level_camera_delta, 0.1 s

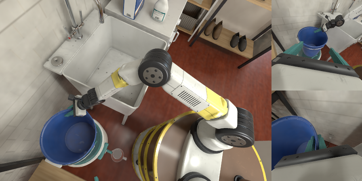R -289 821 170, -70 68 -19, -22 4 97, 16. L -122 645 -159, -34 51 79, 92 0 39, 110. Camera 1038, 13 92 38, 99 -14 0

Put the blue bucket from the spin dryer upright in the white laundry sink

R500491500500499500484 L500500500
